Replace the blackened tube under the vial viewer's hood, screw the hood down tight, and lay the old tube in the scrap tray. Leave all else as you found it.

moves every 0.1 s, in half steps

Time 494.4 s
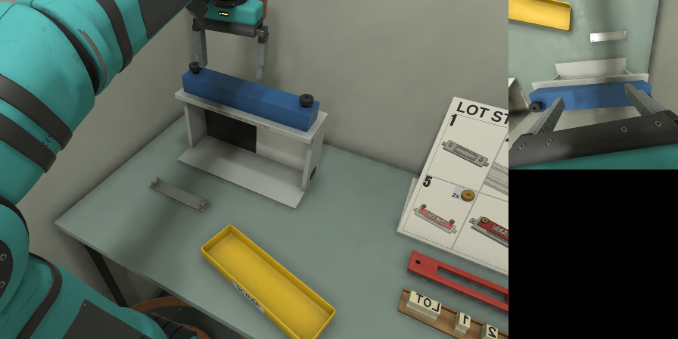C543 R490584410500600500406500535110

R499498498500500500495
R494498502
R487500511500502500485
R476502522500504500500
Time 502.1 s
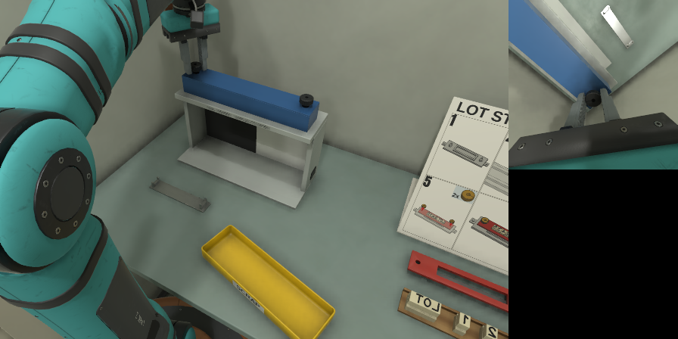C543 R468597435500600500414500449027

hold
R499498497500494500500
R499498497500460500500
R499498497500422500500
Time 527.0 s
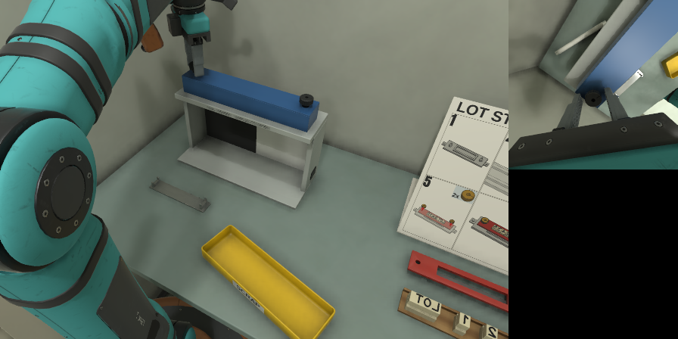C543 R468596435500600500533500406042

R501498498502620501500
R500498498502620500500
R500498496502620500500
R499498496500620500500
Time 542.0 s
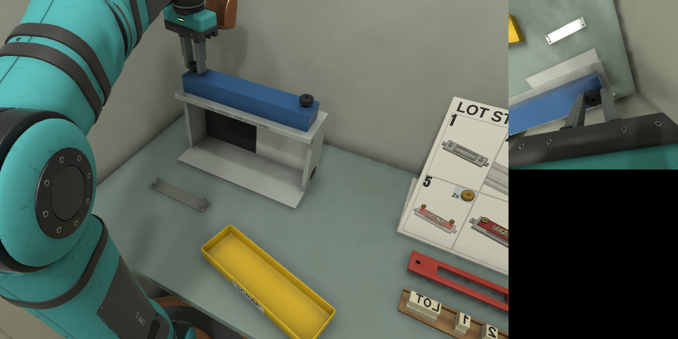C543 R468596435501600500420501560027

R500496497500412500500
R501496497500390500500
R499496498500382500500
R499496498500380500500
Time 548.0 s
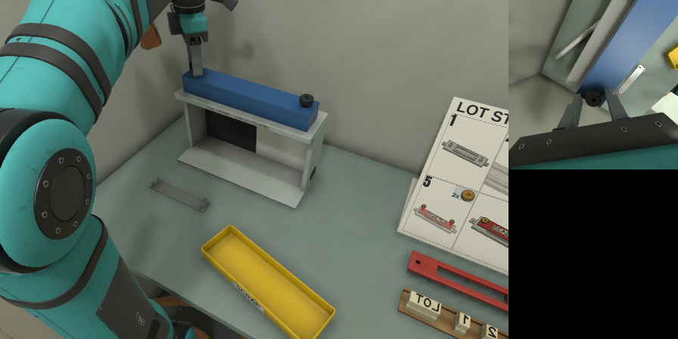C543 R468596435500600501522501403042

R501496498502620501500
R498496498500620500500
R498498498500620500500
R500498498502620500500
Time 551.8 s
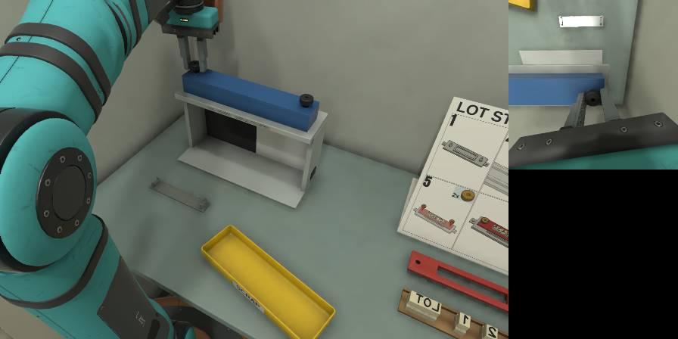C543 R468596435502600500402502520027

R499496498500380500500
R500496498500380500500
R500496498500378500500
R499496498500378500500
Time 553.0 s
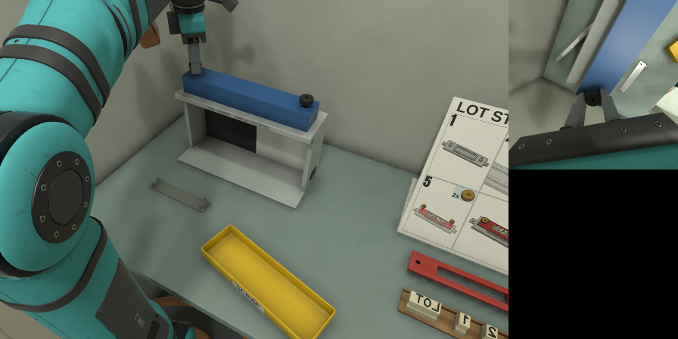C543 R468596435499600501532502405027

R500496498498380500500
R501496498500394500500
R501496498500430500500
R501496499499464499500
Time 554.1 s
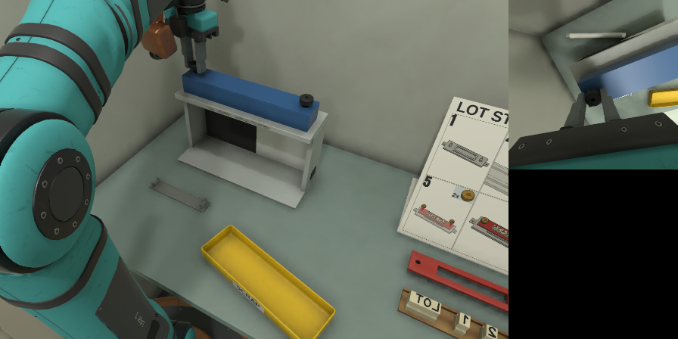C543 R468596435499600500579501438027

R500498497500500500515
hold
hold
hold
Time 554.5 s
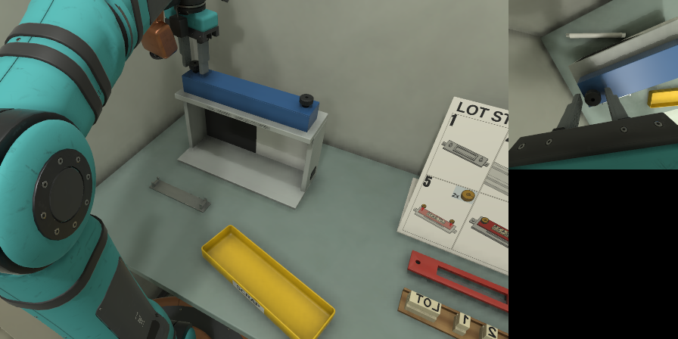C543 R468596435499600500579501439042

hold
hold
R499498498500528500500
R499498498500566500500
R499498498500598500500
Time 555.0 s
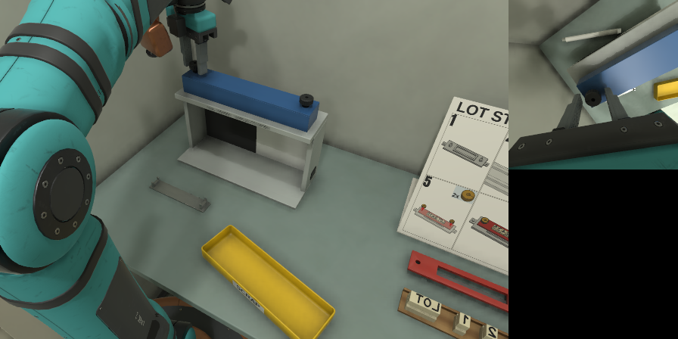C543 R468596435499600500564501424042

R501498499500612500500
R501498498502618501500
R501498498502620501500
R499498498502620501500
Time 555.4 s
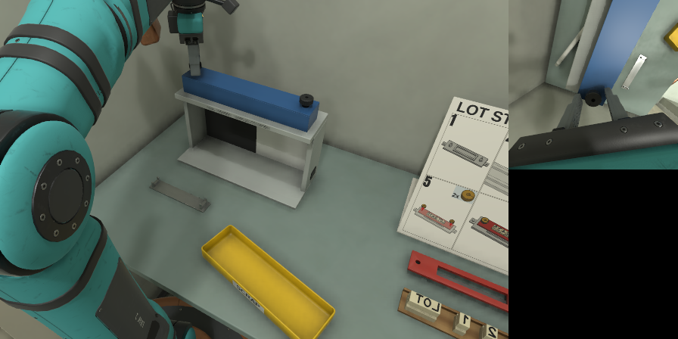C543 R468596435499600501502501400042

R500498498500620500500
R500498498500620500500
R500498500502620500500
R499498498502618499500
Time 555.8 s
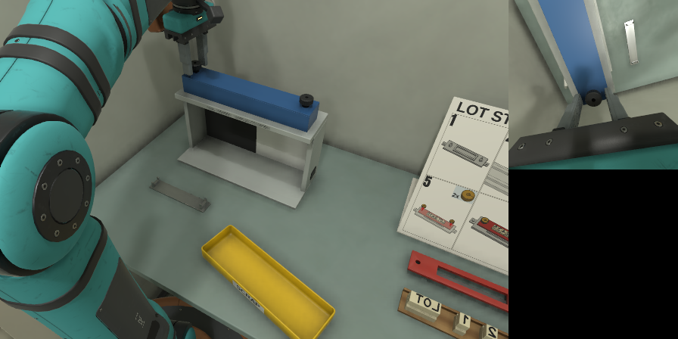C543 R468596435500600501438501421042

R499496498502618499500
R500496497500620500500
R501498498500620500500
R501498498500620500500
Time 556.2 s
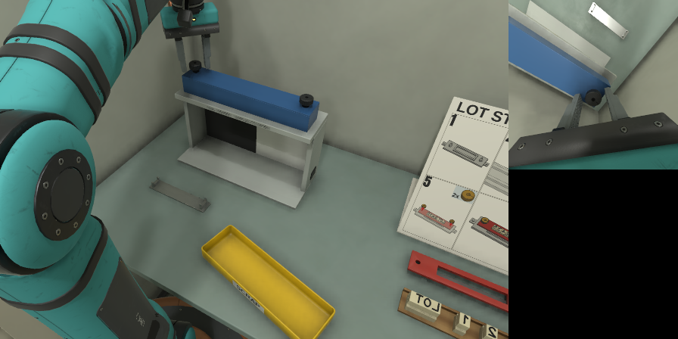C543 R468596435501600501402501479042

R501498496501620498500
R501498496502620498500
R500498496502620500500
R499498496502598500500
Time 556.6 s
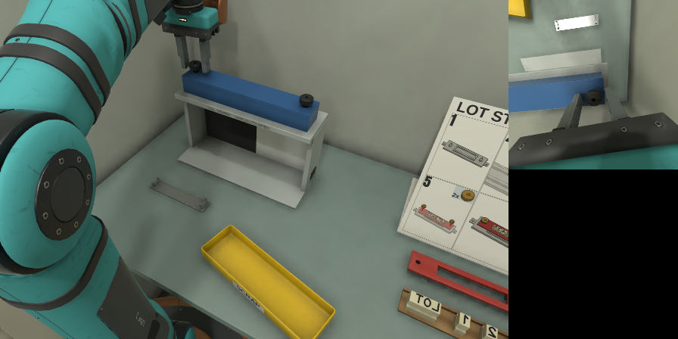C543 R468596435502600500411501546042

R499498498500562500500
hold
R499498498
hold
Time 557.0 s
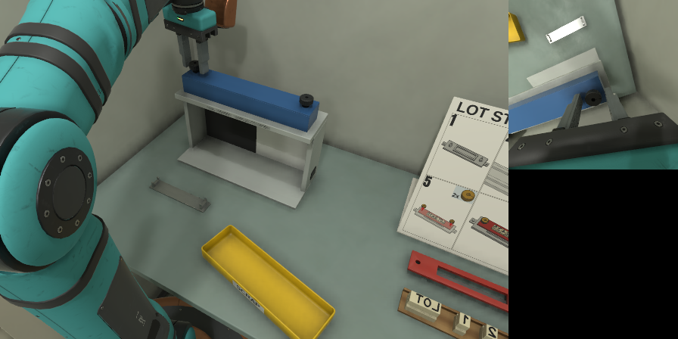C543 R468596435502600500421502562042

hold
R499498498500500500493
hold
R499498498500500500493
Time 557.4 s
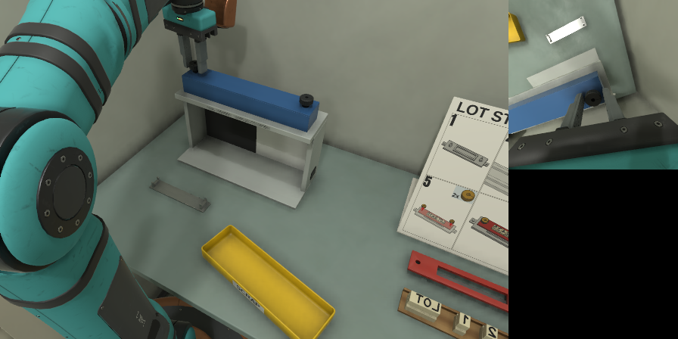C543 R468596435502600500421502562029

hold
R500498497500500500493
hold
R500498497500500500493
R500498497500500500504
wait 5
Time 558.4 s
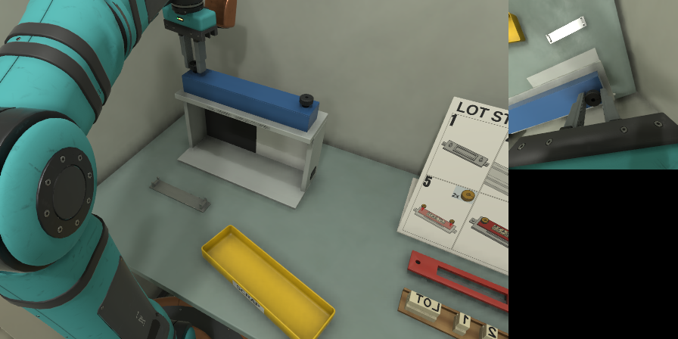C543 R468596435502600500421502562027

R499498498500478500500
R499498498500442500500
R499498498500408500500
R499498498500388500500
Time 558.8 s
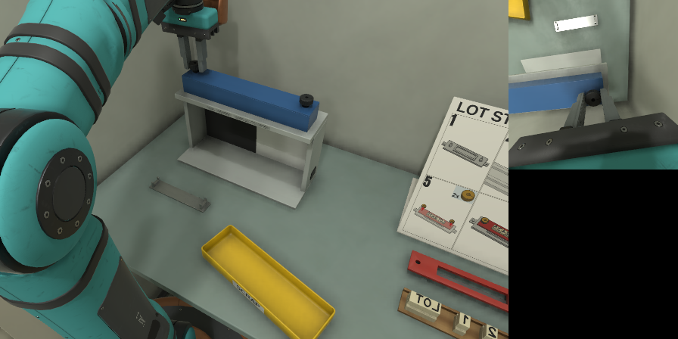C543 R468596435502600500405502532027

R499498498500382500500
R500498498500380500500
R500498498500380500500
R500498498500378500500
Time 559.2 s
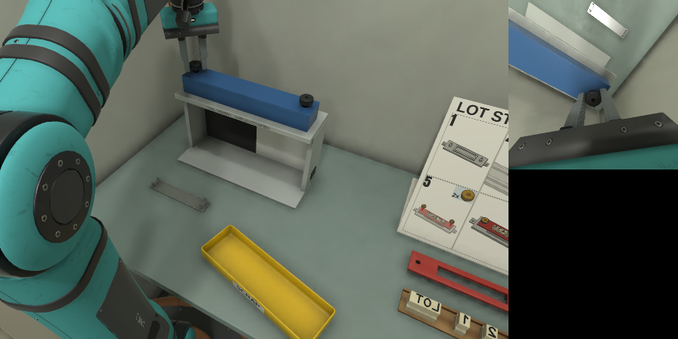C543 R468596435501600501407502464027

R499498498500378500500
R499498497500378500500
R501498498500380500500
R501496499499380499500
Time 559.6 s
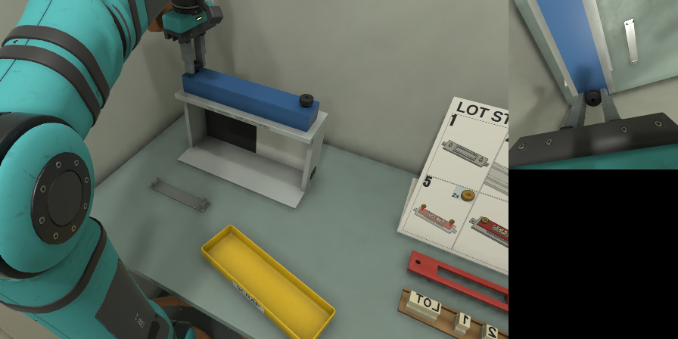C543 R468596435500600502452502413027

R501496497499378498500
R499496498499378498500
R500496498500378500500
R500496498500380500500
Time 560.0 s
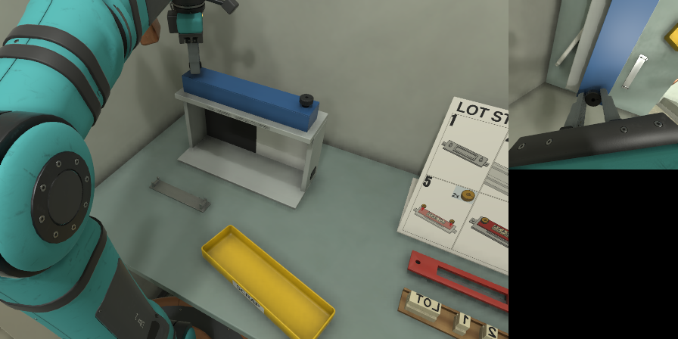C543 R468596435499600502519502402027

R500496498500380500500
R501496498498378499500
R501496498498400499500
R501498498500436500500
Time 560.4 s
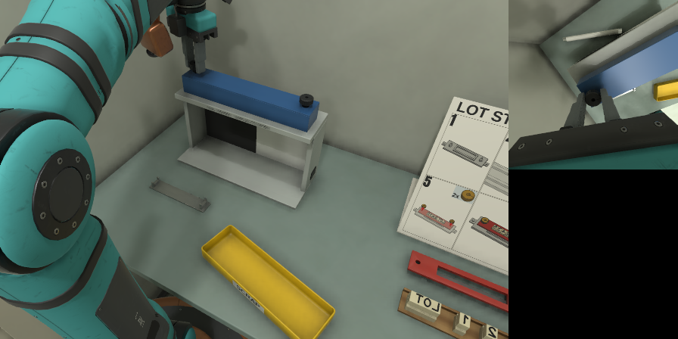C543 R468596435498600500574502433027

hold
hold
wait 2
R500496497500500500500
R500494497
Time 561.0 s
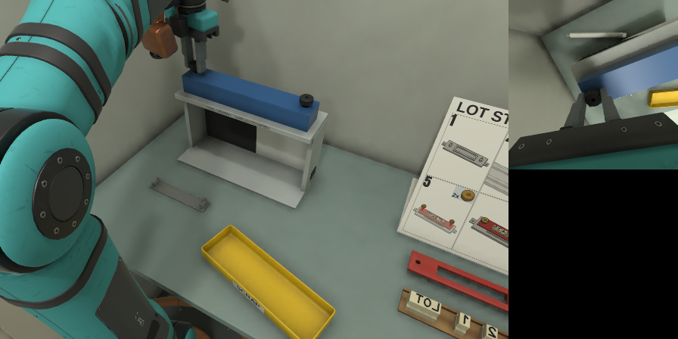C543 R468596435498600500579502439027

hold
hold
R500498497500500500515
hold
hold
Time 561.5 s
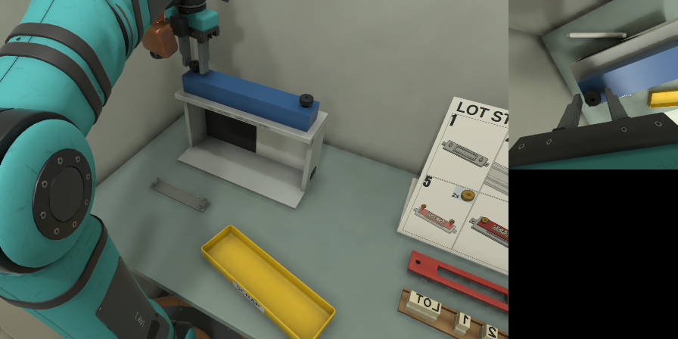C543 R468595435498600500579502439042

hold
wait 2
R500498497500500497500
hold
R500498497499500496500
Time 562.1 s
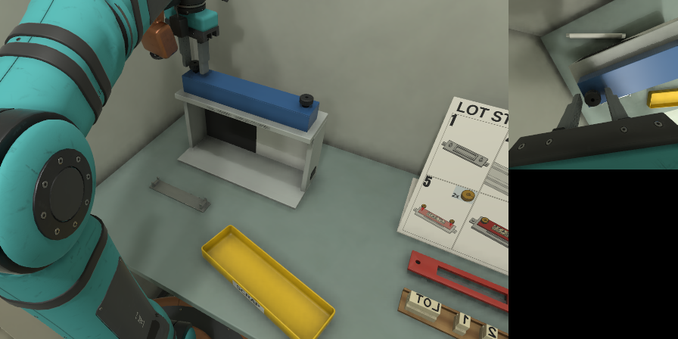C543 R468596435499600500579501439042

hold
hold
hold
R499498498500506500500
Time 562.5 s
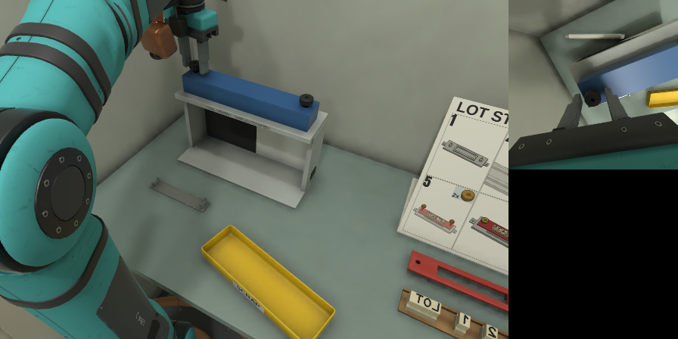C543 R468596435500600500579500439042

R499498498500538500500
R499498498502576499500
R500498497502604499500
R500496497501616501500
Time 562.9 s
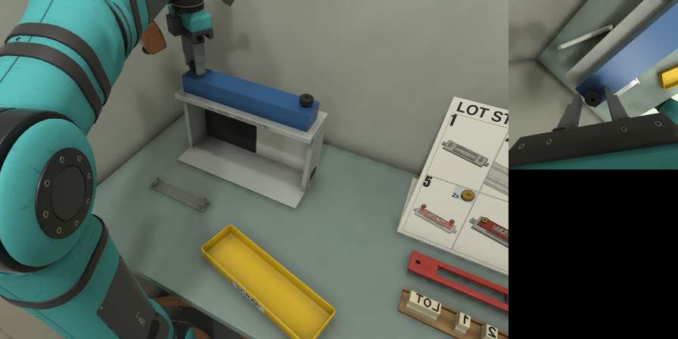C543 R468596435501600500548500412042

R501498498502618501500
R501498498502620501500
R500498498500620500500
R500498498500620500500
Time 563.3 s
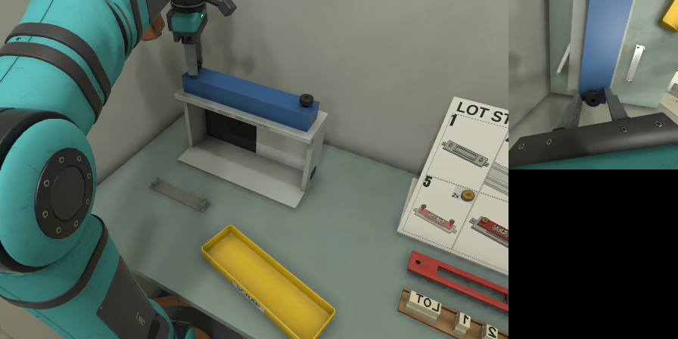C543 R468596435500600500481500402042

R500498498500620500500
R499498498502620499500
R499498498502620499500
R499498498502618499500
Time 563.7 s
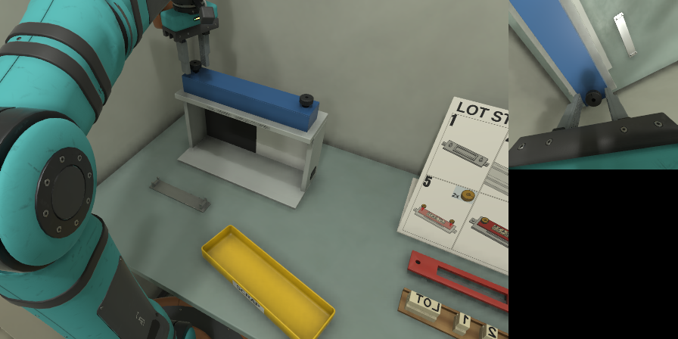C543 R468596435500600500423500437042

R499498499501618501500
R498498499502620501500
R499496497502620501500
R499498498500620500500
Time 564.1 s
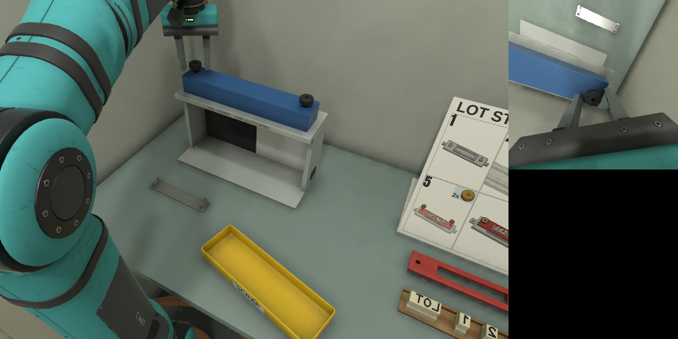C543 R468595435500600500400500500042

R498498496500620500500
R500498498500618500500
R499498498499588498500
R499498498499550498500
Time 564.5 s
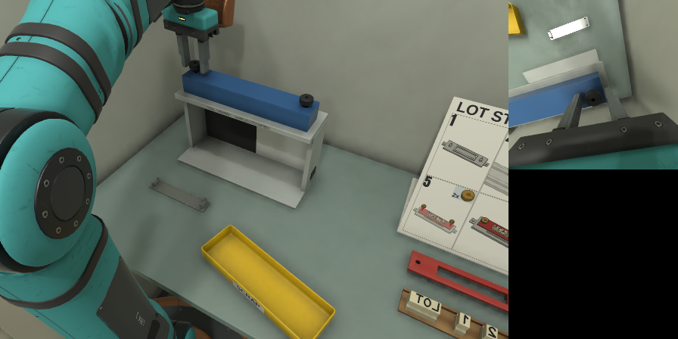C543 R468596435500600500418500557042

hold
R500498497500506500500
hold
hold
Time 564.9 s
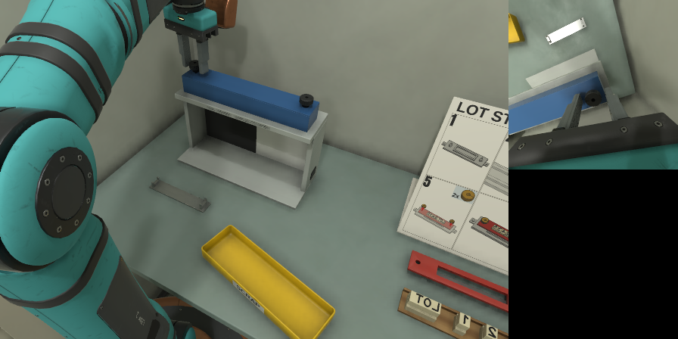C543 R468596435500600500421500561042

hold
R499498498502500499493
hold
R499498498500500500493
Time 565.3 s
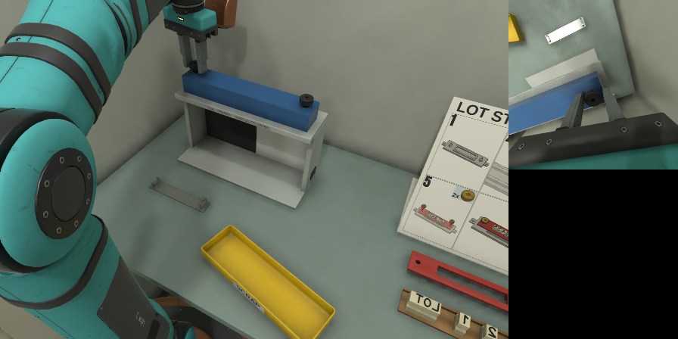C543 R468596435501600500421500561029

hold
R500498497500500500493
hold
hold
hold
R499498498500500500493
R499498498500500500504
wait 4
R499498498500484500500
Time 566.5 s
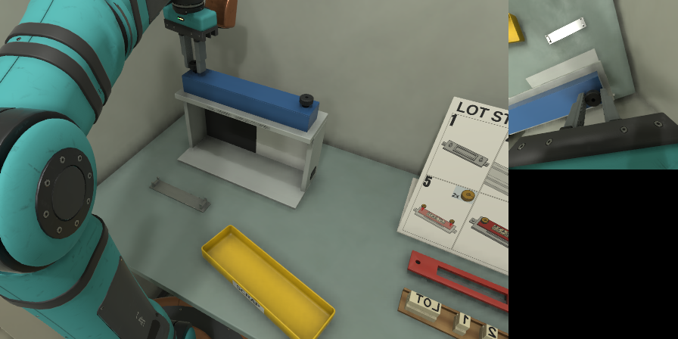C543 R468596435501600500421501561027

R500498497500450500500
R500498497500414500500
R501498497500390500500
R499498498500382500500
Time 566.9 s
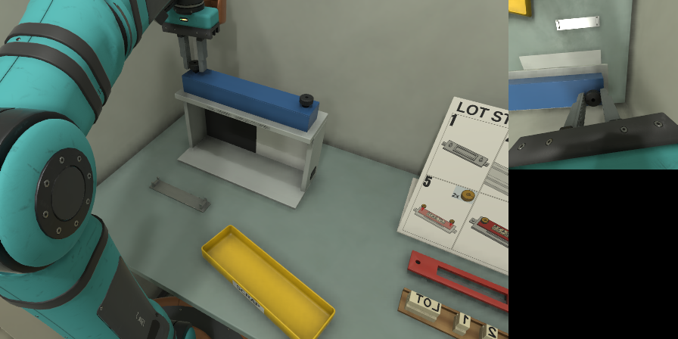C543 R468596435501600500404501526027

R499498498500380500500
R500498498500380500500
R500498498500378500500
R501496498500378500500
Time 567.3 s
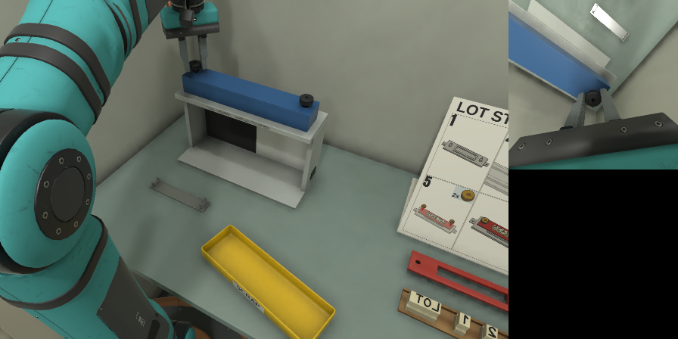C543 R468596435501600500409501458027

R499496497499378502500
R499498497499380502500
R500498497499380499500
R500498497499380498500
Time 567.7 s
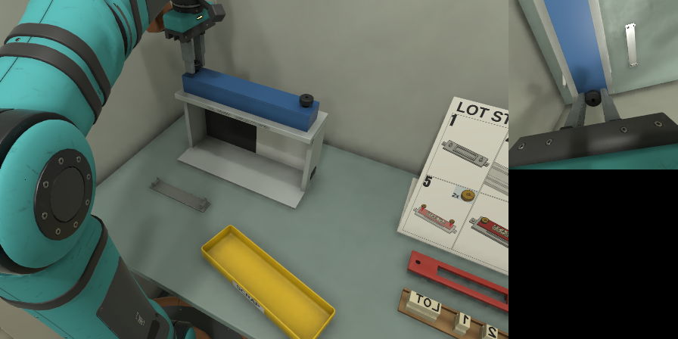C543 R468595435500600500457500410027

R499498498500378500500
R499498498498378501500
R500498498498380500500
R500498498498380500500
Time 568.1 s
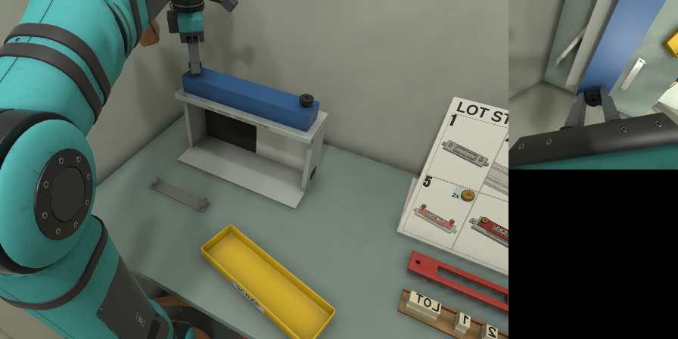C543 R468595435500600500525500403027

R501498498500380500500
R501498498500394500500
R499498497500428500500
hold
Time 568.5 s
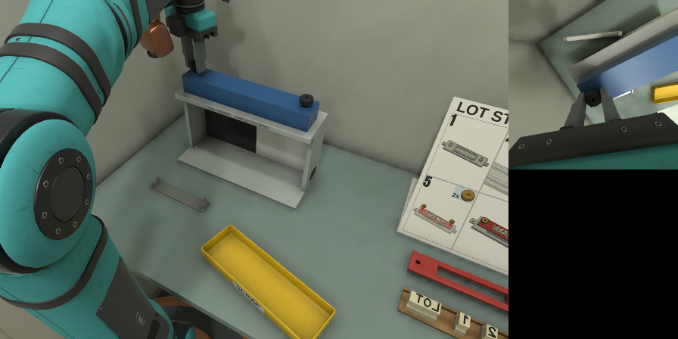C543 R468595435500600500576500435027

hold
hold
hold
R500496497
R500494497
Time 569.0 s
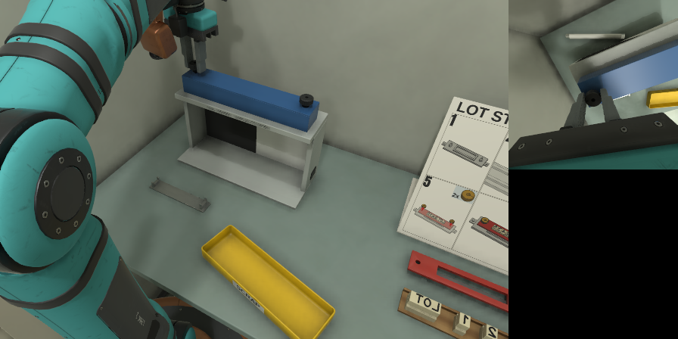C543 R468595435500600500579500439027

hold
hold
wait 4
R499496498
hold
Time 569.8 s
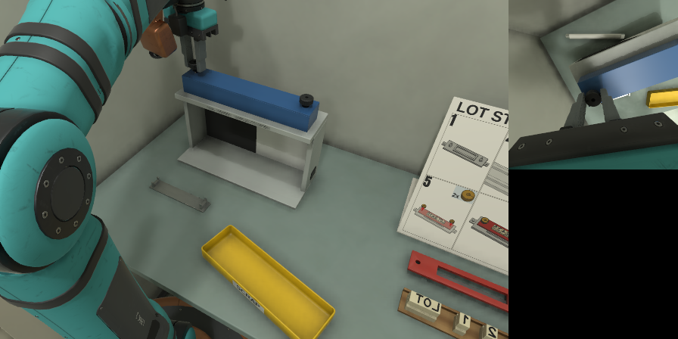C543 R468595435500600500579500439027

R500494497
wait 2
R500496497
hold
R499496498
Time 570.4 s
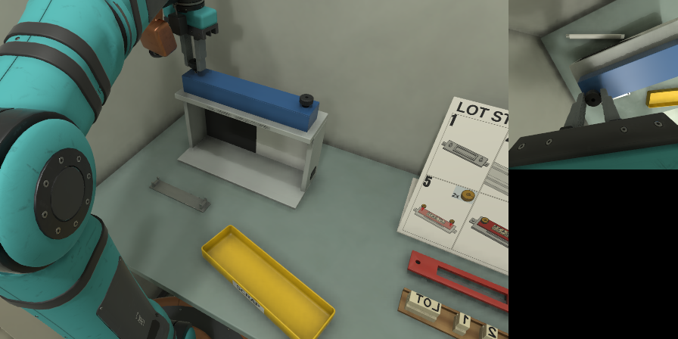C543 R468594435500600500579500439027

hold
hold
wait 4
R500488497500500500490
R500478497
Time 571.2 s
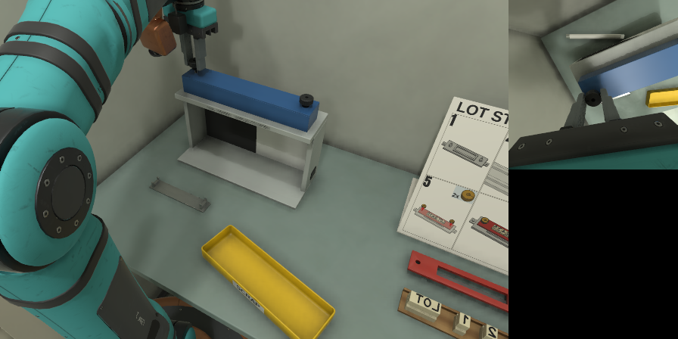C543 R468594435500600500579500439027

R500464497
R498456494
R491456482500506500500
R483462468500514500500
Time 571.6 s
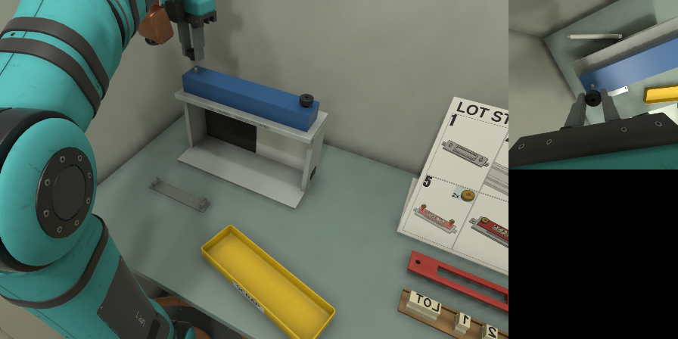C543 R468587434500600500578500438027

R470478442500524500500
R460496422500534500500
R452508406500540500500
R449512402500544500500
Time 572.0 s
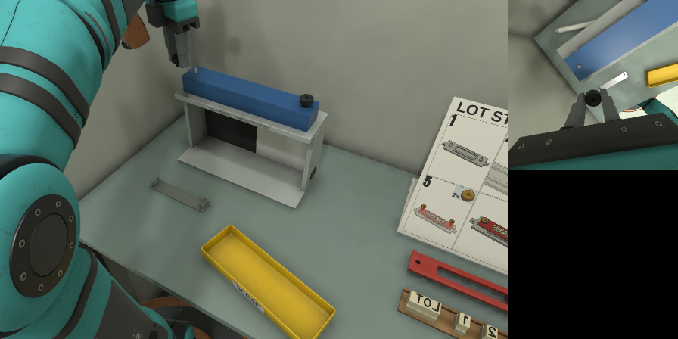C543 R461587421501600500565500424027

R450514400500544500500
R449516400502544501500
R449516398500544503500
R449518399499544502500
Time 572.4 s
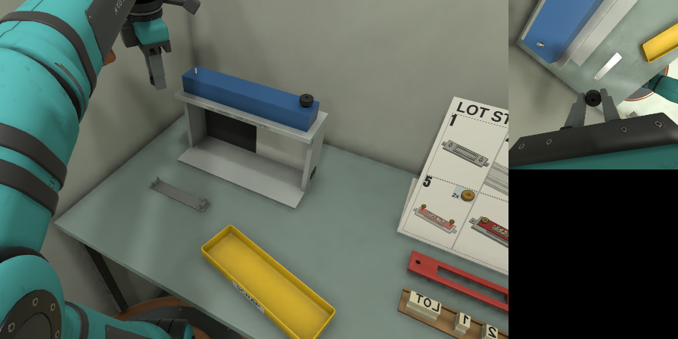C543 R453590405501600500543500410027

R452524407499544502500
R456534417499544502500
R467554434499544502500
R475574451500544500500
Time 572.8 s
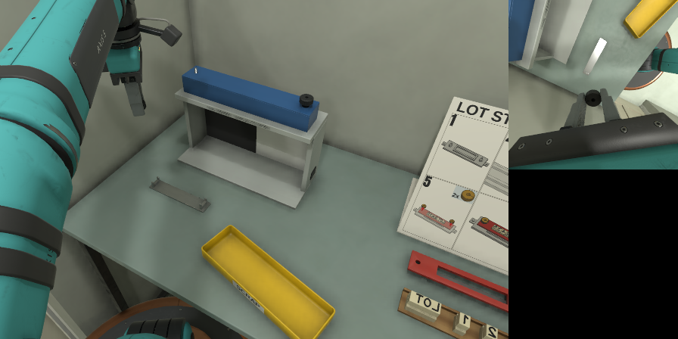C543 R446596392500600500519500402027

R481590465500544500500
R482596473500546500500
R484598474500544502500
R485596474500544502500
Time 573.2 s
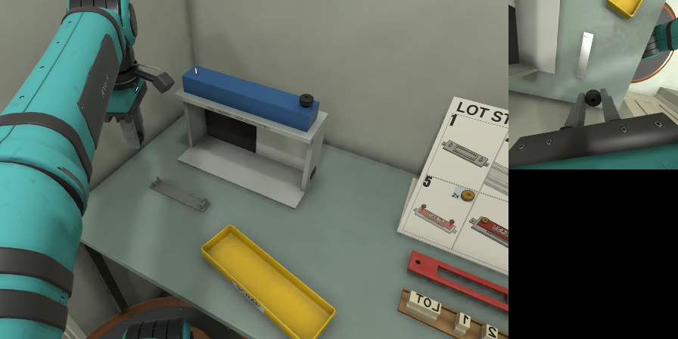C543 R443612387500600499493499400027

R485596475500544500500
R485596473502544500500
R489600480502542500500
R492602483500536502500
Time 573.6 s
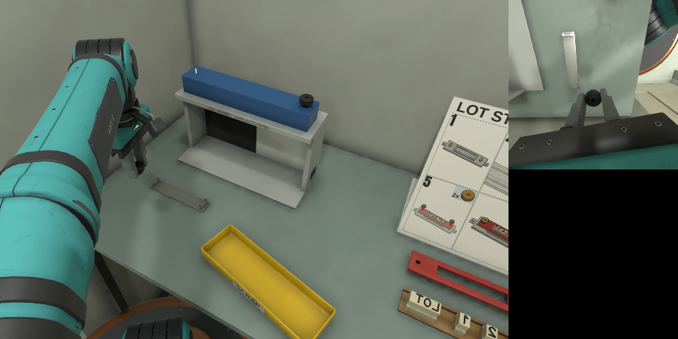C543 R441629383501600500469500405027

R495598491500530500500
R498590494500524500500
R499578498500518500500
R499564498500514500500
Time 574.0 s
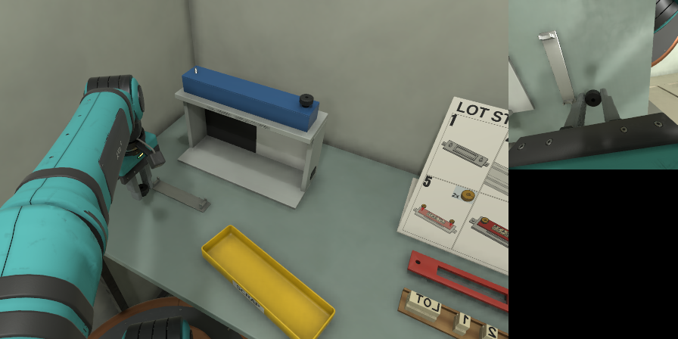C543 R441644383500600499456499410027

R497550499500510500500
R497536499502508499500
R499522498
hold
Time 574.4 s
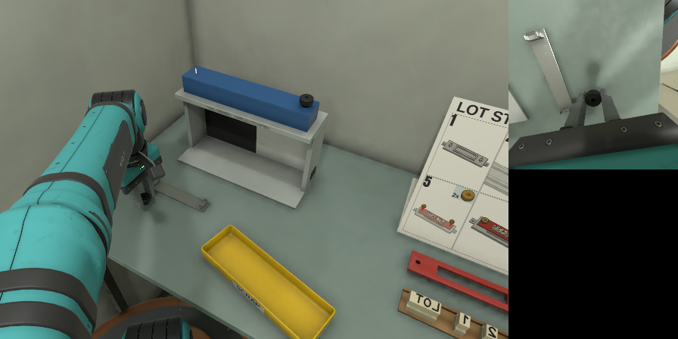C543 R441650382501600500452500412027

hold
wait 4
R499498503
hold
hold
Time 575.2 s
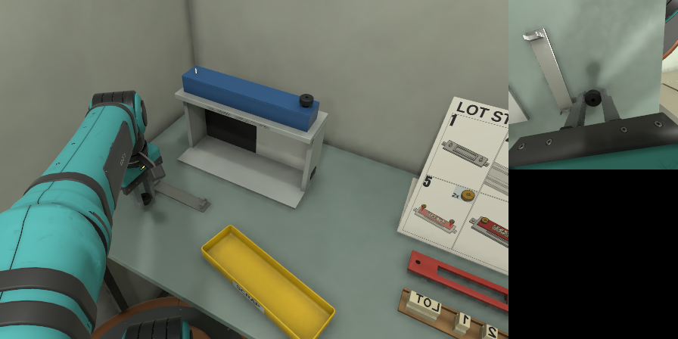C543 R441650383501600500452500412027

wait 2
R499500498
hold
R499504498
R500506500
R500508500
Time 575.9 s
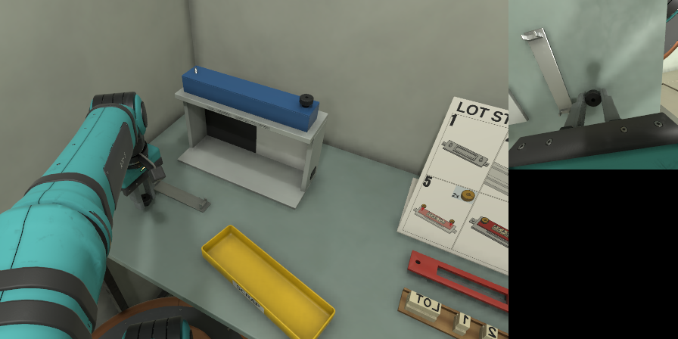C543 R441651383501600500452500412027

R500508500
R500506500
R500506500
R499508498
